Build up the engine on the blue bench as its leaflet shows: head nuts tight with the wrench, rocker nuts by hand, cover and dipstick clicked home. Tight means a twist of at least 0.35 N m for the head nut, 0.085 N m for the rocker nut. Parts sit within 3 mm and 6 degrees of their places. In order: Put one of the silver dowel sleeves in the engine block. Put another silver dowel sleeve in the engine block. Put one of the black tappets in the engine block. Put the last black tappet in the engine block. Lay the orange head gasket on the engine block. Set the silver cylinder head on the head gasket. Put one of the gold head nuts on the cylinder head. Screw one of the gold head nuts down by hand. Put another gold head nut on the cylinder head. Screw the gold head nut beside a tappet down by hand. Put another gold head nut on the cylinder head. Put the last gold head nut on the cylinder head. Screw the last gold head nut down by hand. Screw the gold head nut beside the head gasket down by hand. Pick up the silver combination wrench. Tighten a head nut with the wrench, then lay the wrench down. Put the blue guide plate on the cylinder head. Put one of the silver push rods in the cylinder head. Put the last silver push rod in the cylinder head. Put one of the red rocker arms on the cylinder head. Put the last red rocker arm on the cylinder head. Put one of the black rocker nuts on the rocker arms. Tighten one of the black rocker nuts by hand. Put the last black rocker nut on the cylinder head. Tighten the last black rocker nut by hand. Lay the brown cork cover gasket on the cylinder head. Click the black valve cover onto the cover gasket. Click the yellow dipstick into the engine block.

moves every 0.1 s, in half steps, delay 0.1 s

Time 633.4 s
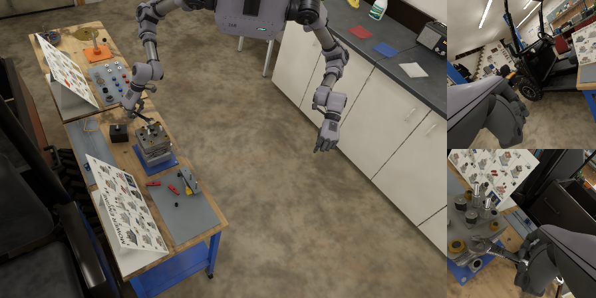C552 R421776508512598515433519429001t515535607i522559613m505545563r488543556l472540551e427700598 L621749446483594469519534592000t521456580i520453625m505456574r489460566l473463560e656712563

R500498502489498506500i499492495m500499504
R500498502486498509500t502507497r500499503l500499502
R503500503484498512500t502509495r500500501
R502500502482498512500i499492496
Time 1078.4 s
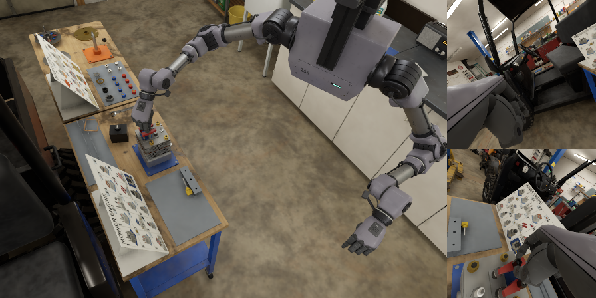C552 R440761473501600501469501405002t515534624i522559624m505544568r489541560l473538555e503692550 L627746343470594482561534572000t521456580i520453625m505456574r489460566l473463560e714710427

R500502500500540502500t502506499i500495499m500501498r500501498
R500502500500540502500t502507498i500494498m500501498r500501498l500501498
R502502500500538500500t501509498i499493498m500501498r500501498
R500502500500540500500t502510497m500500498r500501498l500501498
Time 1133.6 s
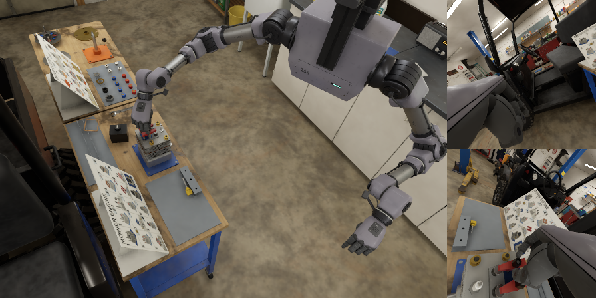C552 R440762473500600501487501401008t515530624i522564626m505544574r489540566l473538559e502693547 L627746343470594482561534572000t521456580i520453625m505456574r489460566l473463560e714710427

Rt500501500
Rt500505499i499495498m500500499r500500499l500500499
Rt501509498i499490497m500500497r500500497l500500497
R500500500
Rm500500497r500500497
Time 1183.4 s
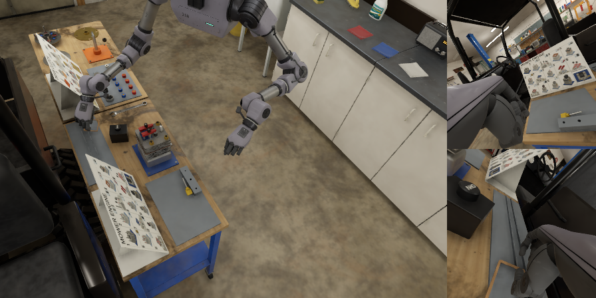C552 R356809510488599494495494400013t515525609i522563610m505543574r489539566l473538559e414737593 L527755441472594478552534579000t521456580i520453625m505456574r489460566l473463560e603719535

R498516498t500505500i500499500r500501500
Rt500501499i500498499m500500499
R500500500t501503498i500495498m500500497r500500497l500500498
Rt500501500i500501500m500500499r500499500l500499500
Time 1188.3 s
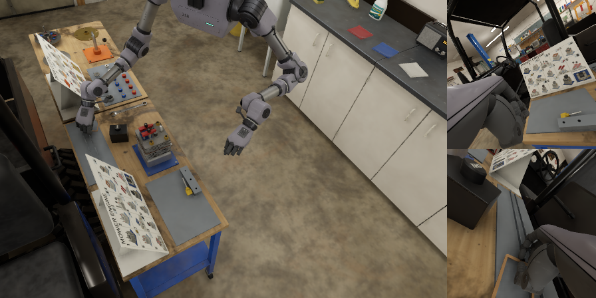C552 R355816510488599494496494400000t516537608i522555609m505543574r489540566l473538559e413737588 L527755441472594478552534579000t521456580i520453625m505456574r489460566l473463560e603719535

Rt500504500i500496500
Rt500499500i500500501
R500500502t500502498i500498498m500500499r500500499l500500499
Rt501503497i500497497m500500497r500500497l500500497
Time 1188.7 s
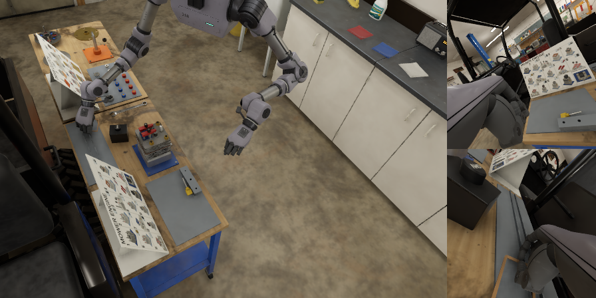C552 R355816510488599494496494400000t516538609i521553610m505543574r489540566l473538559e413737588 L527755441472594478552534579000t521456580i520453625m505456574r489460566l473463560e603719535

hold
Rt501504499i500496498m500500497r500500497
Rt500504499m500500497r500500497l500500498
Rm500500497l500500498
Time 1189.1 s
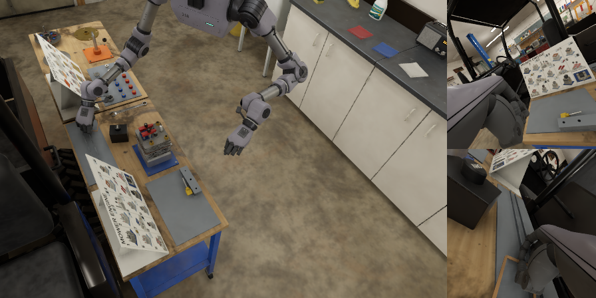C552 R355816510488599494496494400000t516539608i521553609m505544571r489540562l473538556e413737588 L527755441472594478552534579000t521456580i520453625m505456574r489460566l473463560e603719535

Rm500500497r500500497l500500498
hold
Rm500500497r500501498l500501498
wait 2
Rm500501499r500501499l500501499
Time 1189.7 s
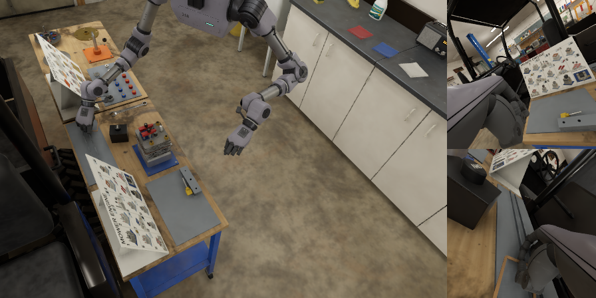C552 R355816510488599494496494400000t516539608i521553609m505544566r488541558l473538553e413737588 L527755441472594478552534579000t521456580i520453625m505456574r489460566l473463560e603719535

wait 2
R500496500
R500492500
R500488500
R500486502
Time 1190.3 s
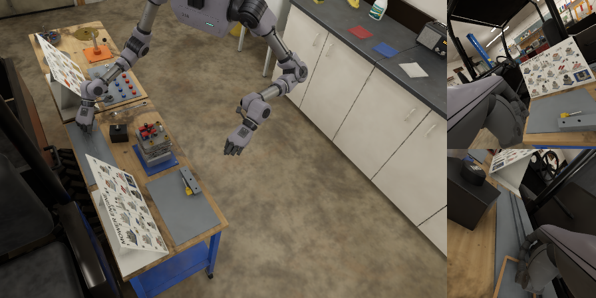C552 R355815510488599494496494400000t515539608i521553609m505544565r488542557l472539552e413737588 L527755441472594478552534579000t521456580i520453625m505456574r489460566l473463560e603719535

R502484502
R502482502
R502482502
R500484502
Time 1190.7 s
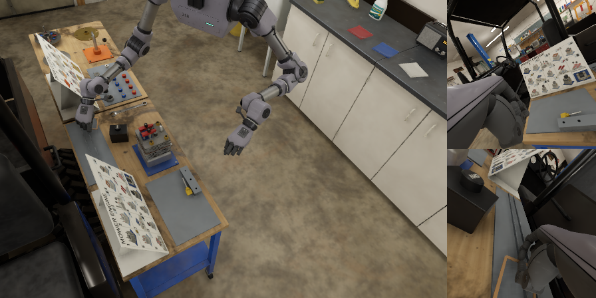C552 R356812510488599494496494400000t515539608i521553609m505545565r488542557l472539552e413737591 L527755441472594478552534579000t521456580i520453625m505456574r489460566l473463560e603719535

R500490500
hold
hold
hold
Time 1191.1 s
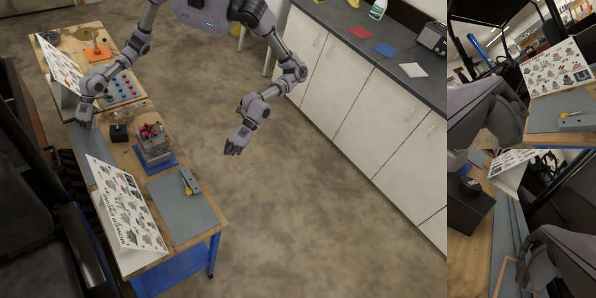C552 R356810510488599494496494400000t515539608i521553609m505545565r488542557l472539552e413737592 L527755441472594478552534579000t521456580i520453625m505456574r489460566l473463560e603719535

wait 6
R502486502500502500500
R502470502500506500500
R505452503500510500500
R507440503500512500500
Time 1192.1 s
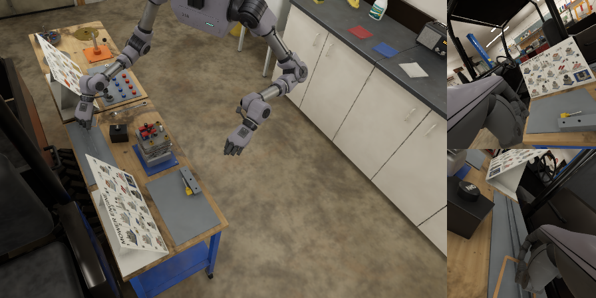C552 R356807510488599494494494400000t515539608i521553609m505545565r488542557l472539552e414737594 L527755441472594478552534579000t521456580i520453625m505456574r489460566l473463560e603719535

R508434507500518500500
R506434507500522498500
R504442509497528497500
R503452512497530497500
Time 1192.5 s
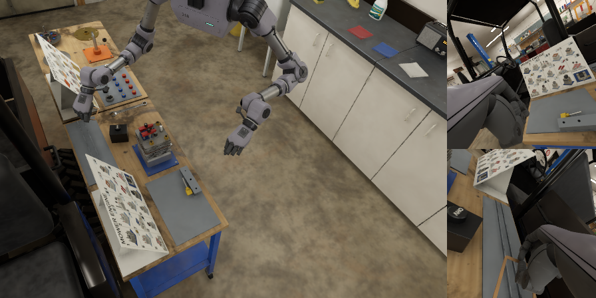C552 R358792512488599496480493402000t515539608i521553609m505545565r488542557l472539552e417738601 L527755441472594478552534579000t521456580i520453625m505456574r489460566l473463560e603719535

R503454514499532496500
R503456512499532496500
R502454510499532496500
R503456512499532494500
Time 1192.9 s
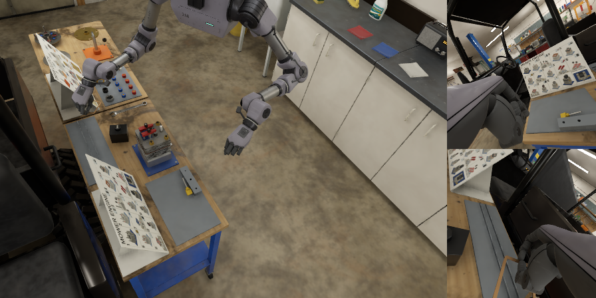C552 R358784514490599496461493408000t515539608i521553609m505545565r488542557l472539552e419739603 L527755441472594478552534579000t521456580i520453625m505456574r489460566l473463560e603719535

R503456512497532495500
R503454512497532497500
R503456512499532496500
R503456512499532496500
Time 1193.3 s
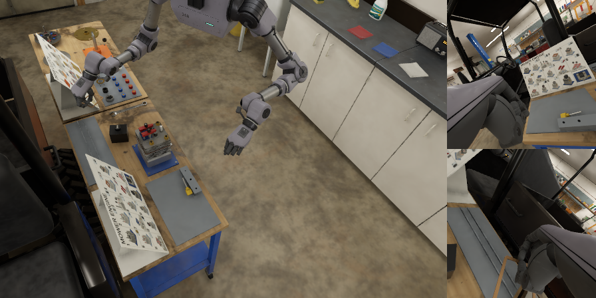C552 R359773517493600497438493422000t515539608i521553609m505545565r488542557l472539552e422740604 L527755441472594478552534579000t521456580i520453625m505456574r489460566l473463560e603719535

R503454514499532496500
R503454514499532496500
R503454512499532496500
R502452510499532496500
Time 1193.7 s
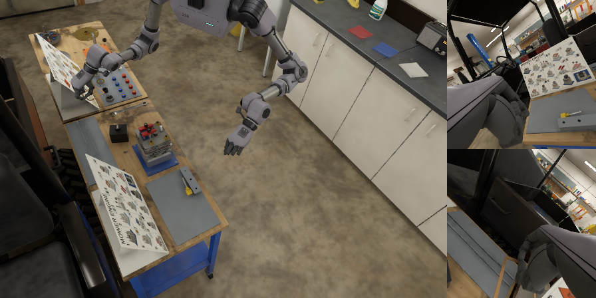C552 R359765519495600497423494436000t515539608i521553609m505545565r488542557l472539552e423740603 L527755441472594478552534579000t521456580i520453625m505456574r489460566l473463560e603719535

R502454510499532496500
R503456512499530496500
R502460510499528496500
R502464510499526496500
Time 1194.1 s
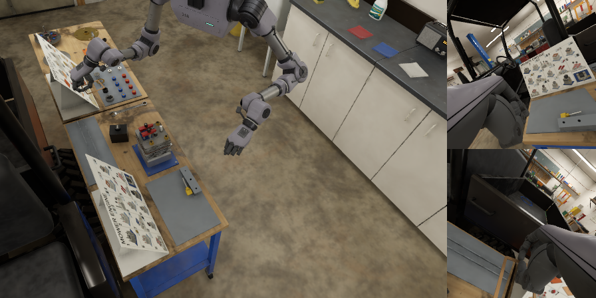C552 R360756522497600496411496455000t515539608i521553609m505545565r488542557l472539552e424741598 L527755441472594478552534579000t521456580i520453625m505456574r489460566l473463560e603719535

R501474506499518496500
R501480504502512498500
hold
R500496500500502500500
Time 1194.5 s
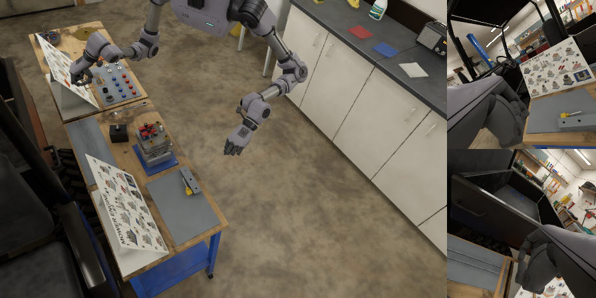C552 R360749523499600496405497469000t515539608i521553609m505545565r488542557l472539552e423741593 L527755441472594478552534579000t521456580i520453625m505456574r489460566l473463560e603719535

hold
hold
Rt502504499 B500501500
B500507503
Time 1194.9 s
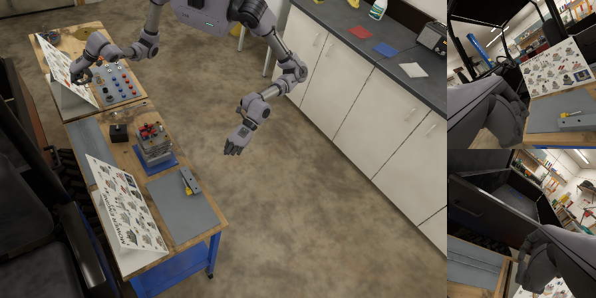C552 R360749523499600496405497470000t515539608i521553609m505545565r488542557l472539552e423741593 L527755441472594478552534579000t521456580i520453625m505456574r489460566l473463560e603719535

B501517507
B501530512
B502542517
B502551521
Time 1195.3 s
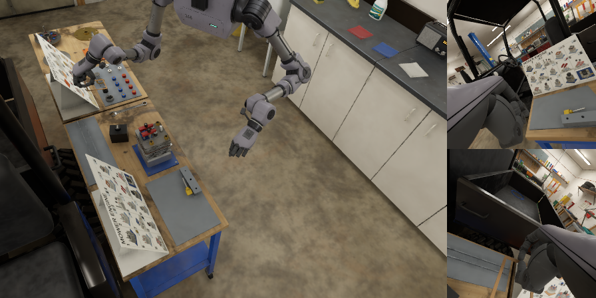C552 R366749518499600496405497468000t515539609i521553609m505545565r488542557l472539552e429740588 L535755438473594478550534580000t521456580i520453625m505456574r489460566l473463560e609719534

B502559524
B501564526
B501569528
B501569528
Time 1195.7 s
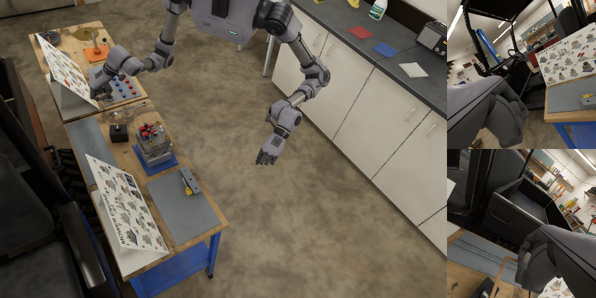C552 R391749498499600496408497462000t515539609i521553609m505545565r488542557l472539552e449740572 L565755430474594476545534583000t521456580i520453625m505456574r489460566l473463560e632719530

B502566527
B502562526
B501554522
B501546519
